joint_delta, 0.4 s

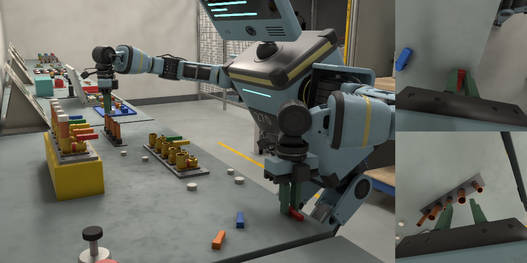R joints 128 56 -82 75 -90 104 -142, 577 -441 106, -1 0 -100, -32 -95 0, 40. L joints 130 93 -96 127 -89 92 -57, 357 439 14, 0 0 -100, -100 1 0, 16. Torso joints 333. Base. Camera 877 1118 408, -39 -89 -25, -91 40 -1

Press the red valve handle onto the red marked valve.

L506499510500509513500496 B500500500
